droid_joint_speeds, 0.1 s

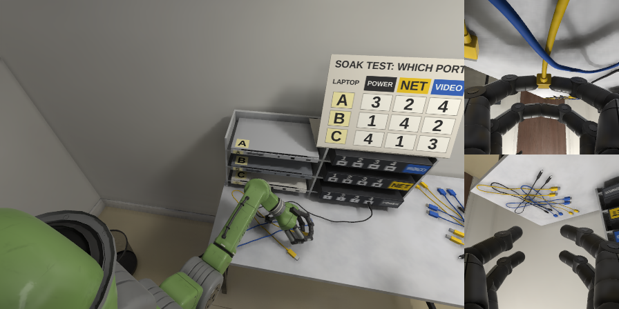R joints 47 8 47 98 72 -137 -51, 498 -519 1110, 70 -26 -66, 34 94 0, 45, tips 18 -30 146, 18 31 146, -18 31 146, -18 -31 147. L joints -8 9 20 75 85 -108 -127, 535 -63 842, 6 -78 -62, 100 7 0, 9, tips 18 14 130, 18 -11 131, -18 -5 131, -18 5 131. Torso joints 668. Base. Head 25 41. Camera 109 34 1523, 68 32 -66, 42 -91 0

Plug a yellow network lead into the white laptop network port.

[0.00, -0.01, 0.01, 0.00, 0.01, -0.01, 0.00, 0.65, 0.000, 0.000, 0.000, 0.000, 0.000, 0.000, 0.000, 0.000, 0.000, 0.000, 0.000, 0.000, -0.01, -0.20, 0.06, 0.24, -0.27, 0.32, 0.17, 1.00, 0.000, 0.000, 0.000, 0.000, 0.000, 0.000, 0.000, 0.000, 0.000, 0.000, 0.000, 0.000, 0.000, 0.000, 0.000, 0.00, 0.00, 0.00]
